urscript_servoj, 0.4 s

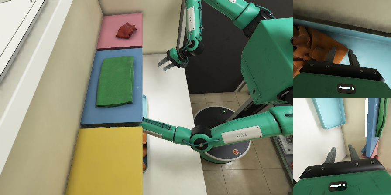R joints 114 36 -116 129 47 -76 15, 583 -130 343, 76 -3 -65, 64 -2 76, 42. L joints 62 7 -47 38 33 -64 23, 878 165 89, 45 0 -89, 0 -100 0, 42. Torso joints 716. Base. Camera 631 468 1027, 6 -50 -86, -100 2 -8
servoj([1.9917, 0.6262, -2.0212, 2.2450, 0.8168, -1.3319, 0.2645]) # right
rq_move(157) # right
servoj([1.0826, 0.1217, -0.8268, 0.6658, 0.5755, -1.1095, 0.4090]) # left
rq_move(157) # left
set_torso([0.716])
set_base([0.000, 0.000, 0.0000])

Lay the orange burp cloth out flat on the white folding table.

servoj([1.0867, 0.1111, -0.8247, 0.6294, 0.5773, -1.0870, 0.3947]) # left
set_base([0.000, 0.000, 0.0003])
